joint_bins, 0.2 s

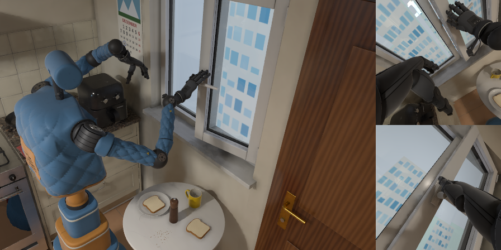R joints 55 29 -35 100 -9 -49 51, 691 -215 1427, 89 2 -46, 46 -3 89, 28, tips 58 103 74, 33 141 99, 6 153 101, -22 144 97. L joints 109 8 -62 94 72 -116 77, 432 -7 1479, 0 0 -100, -100 0 0, 96, tips 17 13 122, 29 -106 123, 6 -107 125, -18 -107 121. Torso joints 565. Camera -415 -1329 2221, 57 61 -55, 75 -66 5

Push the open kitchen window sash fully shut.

136 118 126 105 125 140 127 74 128 128 128 129 129 127 128 128 128 128 128 128 128 128 128 128 128 128 128 255 128 128 128 128 128 128 128 128 128 128 128 128 128
